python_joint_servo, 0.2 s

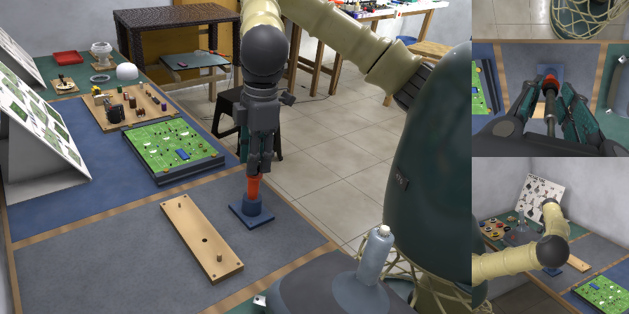R joints 119 32 81 123 -66 -82 -107, 534 6 154, 0 0 -100, -25 97 0, 34. Torso joints 430. Camera 613 614 567, -5 -83 -55, -100 4 4
arm.servo_j([2.070, 0.565, 1.406, 2.146, -1.158, -1.440, -1.872])
arm.gripper.move(0.034)
torso.move(0.430)

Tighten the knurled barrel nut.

arm.servo_j([2.016, 0.570, 1.465, 2.146, -1.181, -1.486, -2.301])
